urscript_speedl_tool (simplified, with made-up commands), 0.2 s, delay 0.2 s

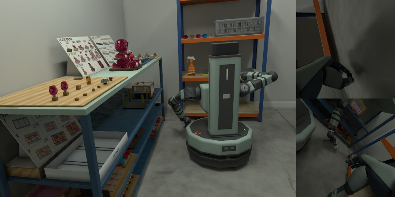R 739 661 2046, 0 100 0, -86 0 50, 81, tips 12 -11 103, 18 89 104, 4 89 105, -11 90 102. L 334 996 2191, -48 71 52, -73 0 -68, 3, tips 12 -28 104, 13 -51 105, 6 -37 56, -8 -35 49. Base. Camera 1026, -2 28 96, 100 7 0

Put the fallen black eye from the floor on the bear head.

right: speedl(in_tool([0.000, 0.000, 0.000, 0.00, 0.00, 0.00]), a=5)
right: rq_move(1)
right: set_thumb([0.000, 0.000, 0.000])
right: set_index([0.000, 0.000, 0.000])
right: set_middle([0.000, 0.000, 0.000])
right: set_ring([0.000, 0.000, 0.000])
left: speedl(in_tool([-0.107, -0.011, -0.111, 0.02, 0.01, -0.02]), a=5)
left: rq_move(255)
left: set_thumb([0.000, 0.000, 0.000])
left: set_index([0.000, 0.000, 0.000])
left: set_middle([0.000, 0.000, 0.000])
left: set_ring([0.000, 0.000, 0.000])
set_base([0.000, 0.000, 0.00])
